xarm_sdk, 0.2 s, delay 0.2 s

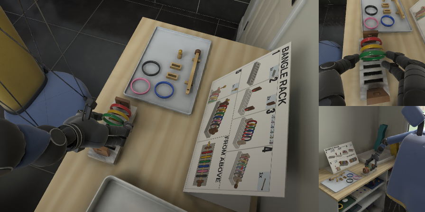R 694 -238 68, 9 63 -77, 99 -9 4, 63, tips 0 -44 174, 15 46 176, -15 39 175. Base. Camera 900 -469 678, -13 48 -86, 93 36 6
arm.set_servo_cartesian([694.2, -238.3, 67.7, 177.2, -39.3, 86.4])
arm.set_gripper_position(353)
arm.move_thumb(0.0, -43.7, 174.4)
arm.move_index(15.2, 45.6, 176.1)
arm.move_middle(-15.2, 38.5, 175.5)
base.move(0.0, 0.0, 0.0)

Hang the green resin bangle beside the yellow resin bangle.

arm.set_servo_cartesian([694.0, -236.3, 59.4, 176.8, -38.6, 87.2])
arm.set_gripper_position(269)
arm.move_thumb(0.0, -38.0, 173.2)
arm.move_index(15.2, 37.5, 175.1)
arm.move_middle(-15.2, 38.2, 175.4)
